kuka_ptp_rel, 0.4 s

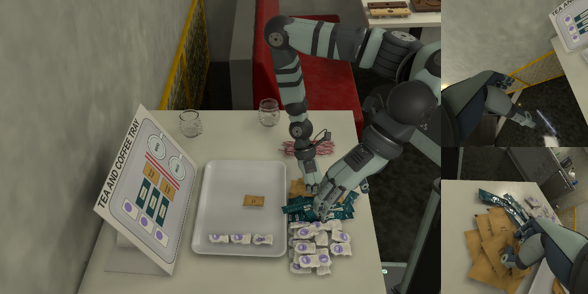R joints 105 46 -7 121 -21 1 -124, 250 -257 14, -9 -7 -99, 25 96 -9, 14, tips 14 21 90, 14 58 91, 5 37 59, -8 34 53. L joints 163 21 48 113 52 -20 -3, 471 116 457, 0 0 -100, -100 0 0, 81, tips 13 10 103, 18 -89 104, 3 -89 105, -11 -90 102. Torso joints 840. Base. Camera 842 529 1065, -27 -70 -66, -91 42 -7

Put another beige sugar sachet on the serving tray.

R: GRIP(10.0)
R: SET_thumb({thumb_x 0.1, thumb_y 3.6, thumb_z 1.1})
R: SET_index({index_x 0.3, index_y -4.0, index_z 1.0})
R: SET_middle({middle_x 0.0, middle_y 0.0, middle_z 3.1})
R: SET_ring({ring_x 0.0, ring_y 0.0, ring_z 3.1})
